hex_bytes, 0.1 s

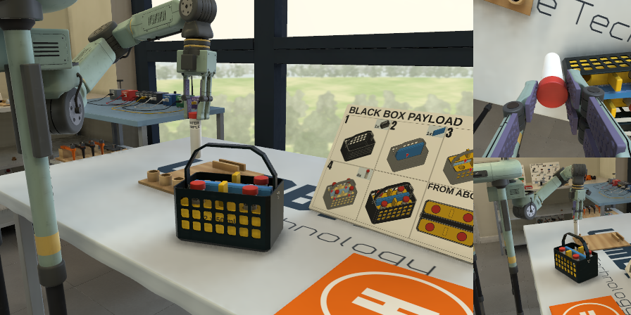R -104 150 1073, -5 99 -9, 90 1 -43, 31. Base. Camera 414, 0 24 97, 100 1 0

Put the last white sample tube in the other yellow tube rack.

7308D67E87F77F87B1CFC800800800
